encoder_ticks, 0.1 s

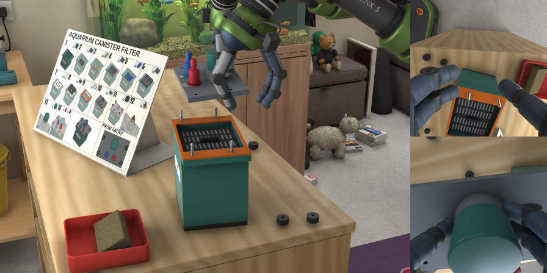R joints -12 23 87 -42 -105 -97, 635 -186 264, 5 0 -100, -13 99 -1, 45, tips 0 -30 144, 12 32 146, -12 33 147. L joints -7 16 108 -14 -85 -161, 618 184 323, 0 0 -100, 96 26 0, 40, tips 0 30 146, 12 -28 146, -12 -28 147. Torso joints 845. Base. Camera 736 1124 672, -5 -91 -40, -100 6 -2
1914,2310,3035,1566,859,945,45,0,-30,144,12,32,146,-12,33,147,1967,2225,3280,1884,1081,213,40,0,30,146,12,-28,146,-12,-28,147,845,0,0,2048

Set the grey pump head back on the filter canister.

1832,2354,2998,1555,802,1014,30,0,12,122,12,-6,132,-12,-6,132,1967,2224,3281,1885,1081,213,41,0,30,146,12,-28,146,-12,-28,147,845,0,0,2048
